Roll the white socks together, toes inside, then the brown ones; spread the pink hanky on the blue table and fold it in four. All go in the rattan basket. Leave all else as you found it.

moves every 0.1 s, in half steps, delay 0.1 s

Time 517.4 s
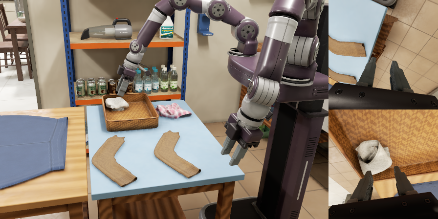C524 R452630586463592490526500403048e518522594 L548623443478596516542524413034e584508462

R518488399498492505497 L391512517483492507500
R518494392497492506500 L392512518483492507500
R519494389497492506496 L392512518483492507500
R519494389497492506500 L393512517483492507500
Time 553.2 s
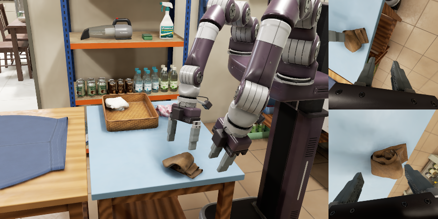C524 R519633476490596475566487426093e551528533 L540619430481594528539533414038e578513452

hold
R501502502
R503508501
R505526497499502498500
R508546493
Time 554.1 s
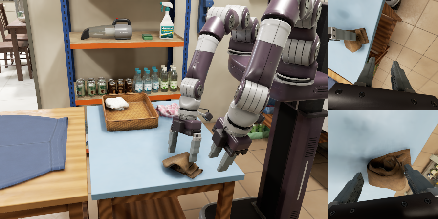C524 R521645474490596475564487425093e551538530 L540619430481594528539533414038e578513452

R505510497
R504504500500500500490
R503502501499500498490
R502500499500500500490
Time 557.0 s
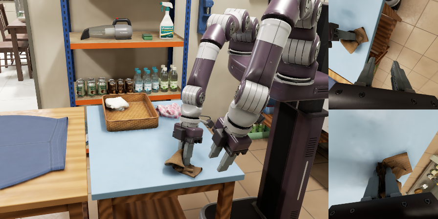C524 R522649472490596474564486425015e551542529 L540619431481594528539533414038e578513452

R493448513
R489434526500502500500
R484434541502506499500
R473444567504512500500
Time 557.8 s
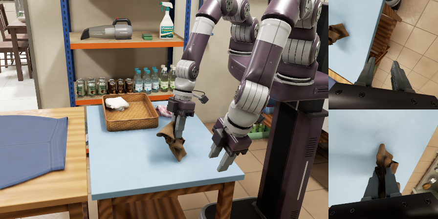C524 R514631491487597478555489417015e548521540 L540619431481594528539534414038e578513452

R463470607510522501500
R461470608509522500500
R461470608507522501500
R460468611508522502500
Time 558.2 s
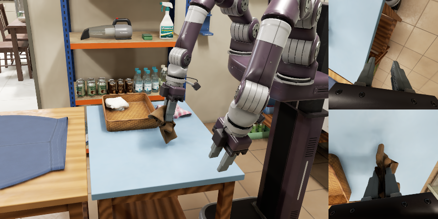C524 R506625512483597485543493410014e544511550 L540619431481594528539534414038e578513452

R461470608508522502500
R461478608508520502500
R463488607507516501500
R460500606
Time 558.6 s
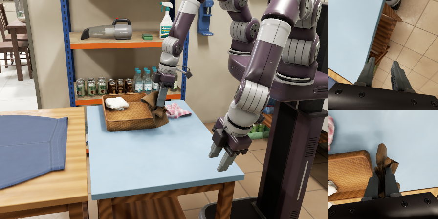C524 R498620534480598492529498404014e541505562 L540619431481594528539534414038e578513452

R457510605503504501500
R457516605
R458518607
R458518607
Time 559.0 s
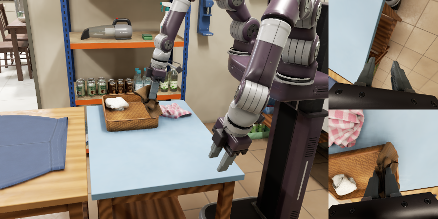C524 R489621555480598494526499403014e534505573 L540619431481594528539534414038e578513452

R457518605
R459522604
R465530599
R473544583e462538548 Le499502503
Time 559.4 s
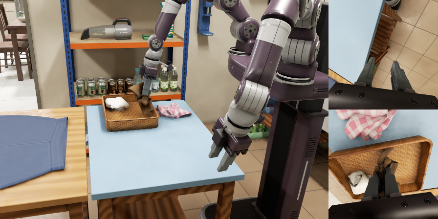C524 R481626576481598494526499403014e528509586 L540619431481594528539533414038e579513452

R480556568
R483564557
R487564551501500502509
R493556541
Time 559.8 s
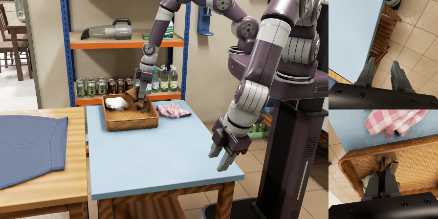C524 R476637590481598494525499403014e521518595 L540619431481594528539533414038e579513452

R495542532501500502514
R498524522
R499508510501502502516
hold
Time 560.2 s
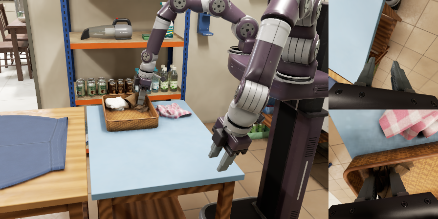C524 R474646597480598494526499403030e518527600 L540618431481594528539533414038e579513452

hold
hold
hold
hold
R502498504500500500503
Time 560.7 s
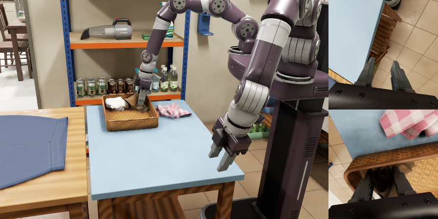C524 R474646597480598495525500403046e518527600 L540619431481594528539533414038e579513452

hold
R503496501 L501498502500502500500
R504492498 L502498504495508498500
R504478495 L502498508483526493500
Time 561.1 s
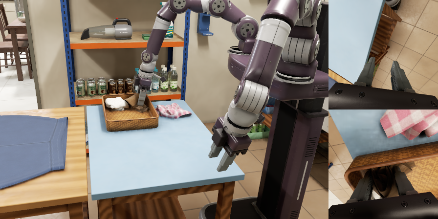C524 R474646597480598495525500403049e518527600 L540619431481594528538533414038e579513452

R506464490 L501498511468546488500
R511454478500498500503 L500498516458560482500
R516452471500496500500 L495494516452568483500
R520452471505482502500 L491492521451574490500
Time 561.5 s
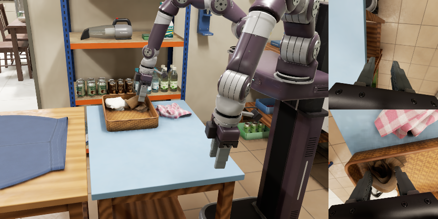C524 R476639593480598495526500403052e520521598 L540619433496600509508509401038e574510459

R524454473511464503500 L485492527454572500500
R527456478519442506500 L478490539463556516500
R528460485523428508500 L472488549474536532500
R526468488518438508500 L472490549490514540500
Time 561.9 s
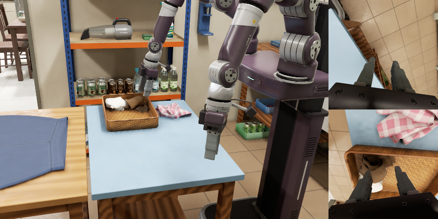C524 R480629588477597498554511416052e525512593 L536617439489598481465478409038e572504472

R520480491512460505500 L477492542502498538500
R517486493508472502500 L480492534509492536500
R517488493508472502500 L481496536510490535500
R532490492505478502500 L477494542513496541512
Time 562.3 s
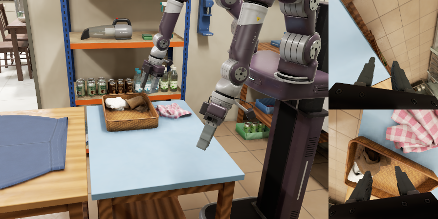C524 R484625586474597499576519437052e529506591 L531615448464591481471470409038e573499474

R562498489497488499500 L470486562522510556500
R589506483491498496494 L465480578534528566500
R603514480488504495500e526492497 L467480585542542564500e494554419
R607520478485502494496 L469480581547552556500e492568411
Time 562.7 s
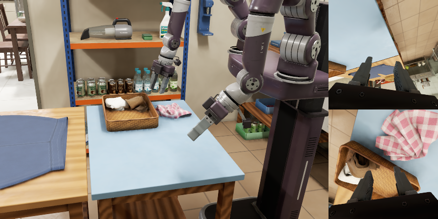C524 R497625584475597495580517443046e534503590 L524612461431572502472476407050e574502469

R608520477485490494500 L477482574549560548500
R604522482487476493500 L486480569549566539500
R597534490487464493500 L494482567549572530500
R585544497484458493500 L499484560544576522500
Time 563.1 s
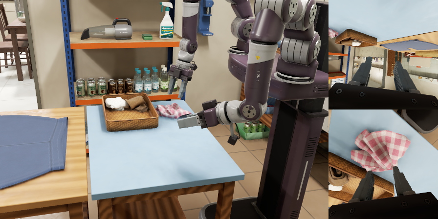C524 R519629580480597484586510451044e537503590 L519608477426539554438493422050e571516454

R565548503484462493500 L501488552536574517500
R547542506487470493500 L503492539526562511500
R526524506494484497500 L504496523515538506500
L503496510506518503500
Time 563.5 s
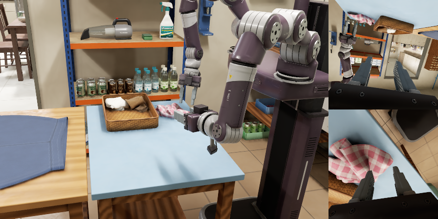C524 R531639580490595471596502473044e531513597 L519606487459516590409500458050e563532451

hold
R503498501500500500500
L500500500
hold
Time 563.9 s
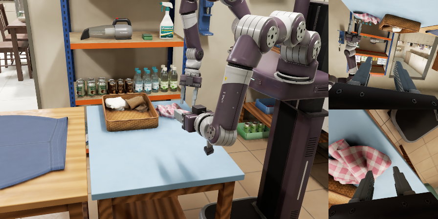C524 R531639580490595471596502474044e530514598 L520606487463514592407500462050e561534451

hold
R503502501
R507508501500500500490
R515524499500502500500
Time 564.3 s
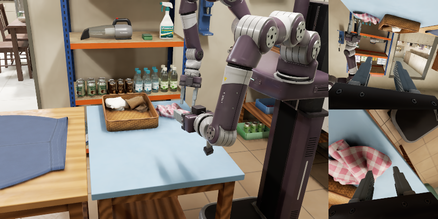C524 R531639580490595471596502474042e530515598 L520606487462514592407500462050e561534451

R520540496500504500500
R517542498
R511536499
R506524499
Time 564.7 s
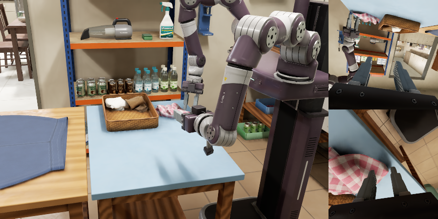C524 R535647579490595471596501472034e528523597 L519606487462514592408500462050e561534451

R503512501499500503497
R501502502499500503497
hold
hold
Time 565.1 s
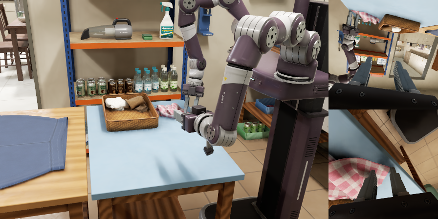C524 R535650579489595471596502472031e527527597 L520606487462514592408500462050e561534451

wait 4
R503502501
R503504501
R501504502
R501504502
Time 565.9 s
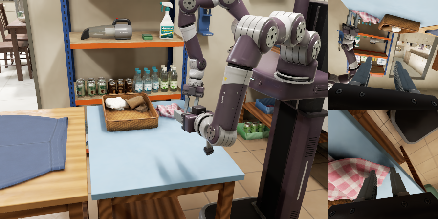C524 R535650579489595471596502472031e527527597 L520606487462514592408500462050e561534451

R501504502
R501506502
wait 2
R501504502501500497500
R503504501500500496500
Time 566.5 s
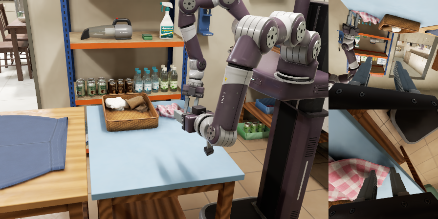C524 R535651579489595470596502472031e527527597 L520606487462514592408500462050e561534451

hold
R503504501499500498500
hold
hold
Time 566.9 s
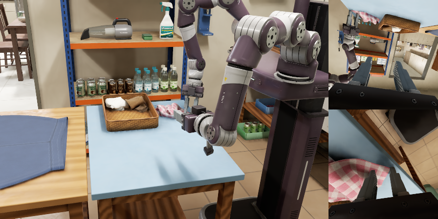C524 R535650579491595470596501472031e527527597 L520606487462514592408500462050e561534451

R503506501499500498492
R501504502
R499504503499500498492
R496504502
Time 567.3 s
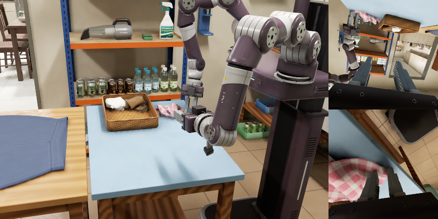C524 R535650579491595470596500472015e527527597 L520606487462514592408500462050e561534451

R496506502500502500494
R495504503
R495504503500500500495
R493506504
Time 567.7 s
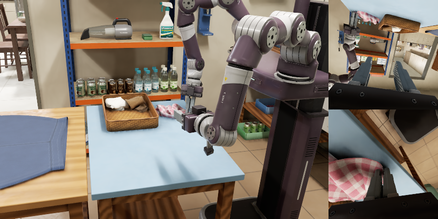C524 R534650579491595470596500472002e526527598 L520606487462514592408500462050e561534451

hold
R497504504
hold
hold
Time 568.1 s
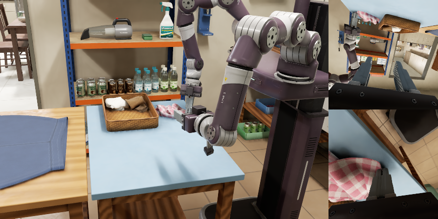C524 R533650580491595470596500472002e526527598 L520606487462514592408500462050e561534451

hold
R500498500498502501500
R499492498496506500500
R499468494488516500500
R499438487479526500500
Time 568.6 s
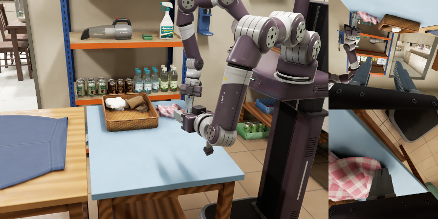C524 R533649579490594469595499469002e526526598 L519606487462514592408500462050e561534451

R499414482472534499500
R498402480470538498500
R500398479468538495500
R498398476466534496500
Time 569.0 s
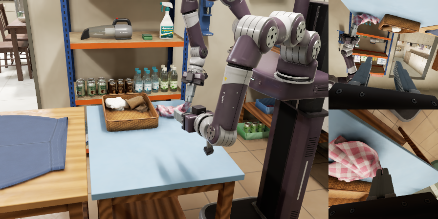C524 R532631576481588456584491447002e531514603 L520606487462514592407500462050e561534451

R493402467467524493500
R490408457470512491500e549432489
R487412448474502489500e557438475
R486416441475494488500e553444471
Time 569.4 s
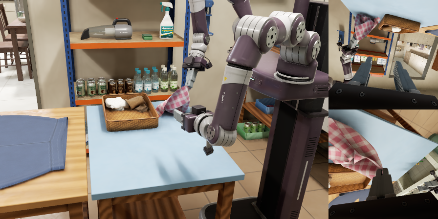C524 R530612568478578442575475438002e540498604 L519606487462514592407500462050e561534451

R485416440481490486500e549448469
R484416442487486484500e550452470
R485416444493484483500
R486418446498484483500
